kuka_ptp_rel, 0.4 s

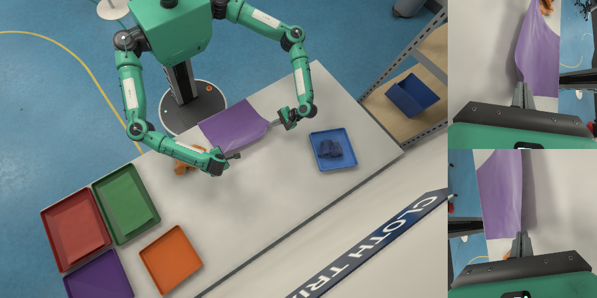R joints 74 23 -76 60 107 -96 -48, 662 -111 861, -42 37 -83, 89 0 -45, 2. L joints 79 35 -91 62 128 -86 -61, 661 202 858, -37 -57 -73, -89 0 45, 2. Torso joints 592. Base. Camera 1021 -304 2015, -31 18 -94, 53 85 -1

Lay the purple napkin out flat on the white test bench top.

R: PTP_REL {A1 0.23, A2 -3.29, A3 -1.32, A4 -7.55, A5 -0.19, A6 0.04, A7 -4.51}
R: GRIP(0.0)
L: PTP_REL {A1 -0.95, A2 -3.78, A3 0.13, A4 -7.71, A5 -0.22, A6 -1.85, A7 -3.54}
L: GRIP(0.3)
SET_torso({t1 2.2})
